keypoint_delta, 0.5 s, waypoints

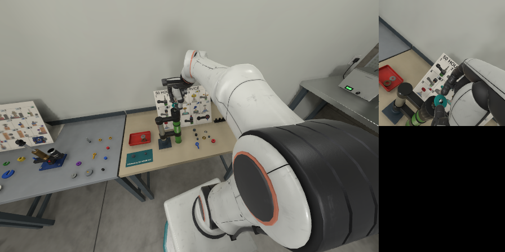R -78 433 549, -9 100 -4, -45 0 89, 14, tips 23 41 155, 25 88 156, 9 64 89, -15 61 80, -31 59 73. Base. Head -23 48. Camera 1521, 0 74 67, 100 0 0

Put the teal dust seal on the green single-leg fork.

R499501499495500512507500487t501505498i501495498m500500500r500500500l501499500 B500500500
